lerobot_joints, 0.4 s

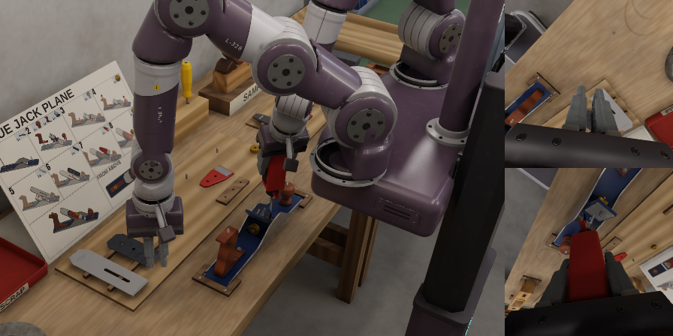R joints -61 17 56 91 -45 29 145, 272 38 1031, 26 -24 -93, 67 74 0, 46. L joints 38 55 -11 131 -1 5 -87, 318 389 1015, 0 0 -100, 77 64 0, 13. Torso joints 901. Base. Camera -217 1038 1836, 38 -71 -59, -86 -51 5
{"right_j1.pos": -61.1, "right_j2.pos": 17.0, "right_j3.pos": 55.8, "right_j4.pos": 90.8, "right_j5.pos": -45.3, "right_j6.pos": 29.0, "right_j7.pos": 145.5, "right_grip.pos": 49, "left_j1.pos": 37.5, "left_j2.pos": 55.1, "left_j3.pos": -11.1, "left_j4.pos": 130.6, "left_j5.pos": -0.9, "left_j6.pos": 5.4, "left_j7.pos": -86.8, "left_grip.pos": 14, "t1.pos": 901.1, "forward.pos": 0.0, "left.pos": 0.0, "turn_left.pos": 0.0}

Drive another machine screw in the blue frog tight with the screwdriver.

{"right_j1.pos": -60.8, "right_j2.pos": 17.3, "right_j3.pos": 56.4, "right_j4.pos": 90.5, "right_j5.pos": -45.8, "right_j6.pos": 28.2, "right_j7.pos": 145.9, "right_grip.pos": 39, "left_j1.pos": 37.5, "left_j2.pos": 55.0, "left_j3.pos": -11.2, "left_j4.pos": 130.6, "left_j5.pos": -0.9, "left_j6.pos": 5.5, "left_j7.pos": -86.8, "left_grip.pos": 14, "t1.pos": 900.6, "forward.pos": 0.0, "left.pos": 0.0, "turn_left.pos": 0.0}
